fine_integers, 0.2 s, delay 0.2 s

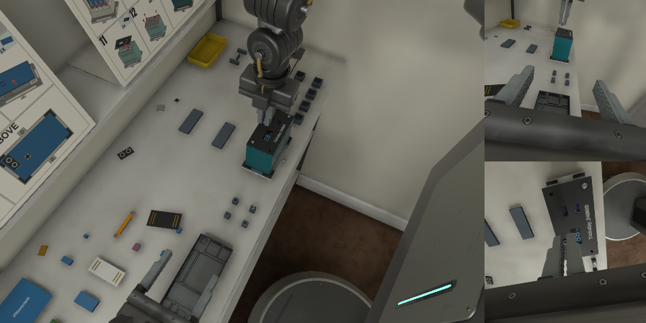R 445 -217 992, 0 0 -100, -99 -12 0, 6. L 381 135 983, 12 -98 -14, -99 -12 0, 84. Base. Camera 239 205 1585, 27 -43 -86, -83 -56 2
44549,-21659,99204,-23524,20789,46,568,38144,13520,98311,14030,-12430,12189,8383,0,0,0

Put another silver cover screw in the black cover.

45521,-27227,97918,-23558,20819,-71,0,38156,13506,98311,14029,-12429,12189,8383,-6,2,3
